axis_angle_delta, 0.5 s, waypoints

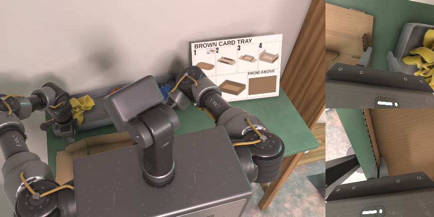R 335 48 21, 2 25 -97, 100 -7 0, 2. L 573 274 47, 0 0 -100, 100 -7 0, 45. Base. Camera -244 54 1203, 59 -13 -79, -25 -97 -2

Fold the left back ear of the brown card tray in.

right position: 0.1 0.0 -0.2; rotation: 0.91 -0.05 -0.40 0.4; gripper: 0.0
left position: -2.3 -1.4 0.0; rotation: -0.29 0.06 -0.95 0.1; gripper: 7.0
base: 0.0 0.0 0.0
